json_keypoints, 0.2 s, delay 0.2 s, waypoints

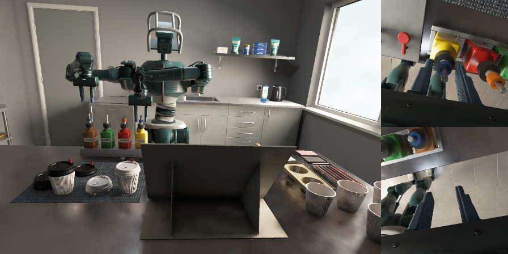R 278 -379 262, 0 0 -100, 1 -100 0, 36. L 365 -92 189, 0 0 -100, 1 -100 0, 36. Base. Camera 1458 79 467, -96 7 -27, 6 100 5
{"right": {"points": [278.8, -379.1, 382.2, 278.3, -351.3, 262.2, 278.7, -407.0, 262.2]}, "left": {"points": [365.1, -91.8, 309.4, 365.6, -119.8, 189.4, 365.0, -64.1, 189.4]}, "base": [0.0, 0.0, 0.000]}

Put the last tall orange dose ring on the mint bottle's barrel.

{"right": {"points": [278.8, -380.2, 382.3, 279.1, -351.7, 262.5, 279.4, -407.4, 262.1]}, "left": {"points": [366.3, -92.3, 309.9, 365.6, -121.1, 189.9, 365.4, -63.3, 190.0]}}
